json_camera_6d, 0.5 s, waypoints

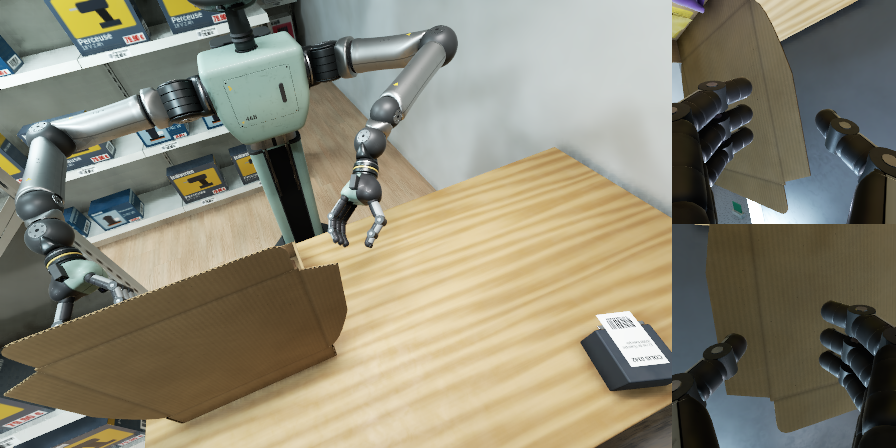R -443 192 571, 66 71 -24, 74 -57 35, 59, tips 0 -40 145, 23 37 146, 0 37 147, -23 37 147. L 42 33 666, -17 96 -20, 86 4 -51, 51, tips 0 35 145, 23 -33 147, 0 -33 147, -23 -33 147. Base. Camera 805, -12 -66 -74
{"right": {"position": [-0.443, 0.192, 0.571], "rotation": [-0.108, 0.411, 0.905, 0.741, -0.574, 0.349], "gripper": 0.059, "thumb": [0.000, -0.040, 0.145], "index": [0.023, 0.037, 0.146], "middle": [0.000, 0.037, 0.147], "ring": [-0.023, 0.037, 0.147]}, "left": {"position": [0.042, 0.033, 0.666], "rotation": [0.484, 0.261, 0.835, 0.859, 0.043, -0.511], "gripper": 0.051, "thumb": [0.000, 0.035, 0.145], "index": [0.023, -0.033, 0.147], "middle": [0.000, -0.033, 0.147], "ring": [-0.023, -0.033, 0.147]}, "base": [0.000, 0.000, 0.000]}

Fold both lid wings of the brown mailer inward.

{"right": {"position": [-0.464, 0.226, 0.552], "rotation": [-0.082, 0.478, 0.874, 0.701, -0.596, 0.392], "gripper": 0.048, "thumb": [0.000, -0.034, 0.145], "index": [0.023, 0.032, 0.147], "middle": [0.000, 0.032, 0.147], "ring": [-0.023, 0.033, 0.147]}, "left": {"position": [0.002, 0.061, 0.631], "rotation": [0.258, 0.381, 0.888, 0.960, 0.002, -0.280], "gripper": 0.045, "thumb": [0.000, 0.031, 0.145], "index": [0.023, -0.031, 0.147], "middle": [0.000, -0.031, 0.147], "ring": [-0.023, -0.030, 0.147]}, "base": [0.000, 0.000, 0.000]}
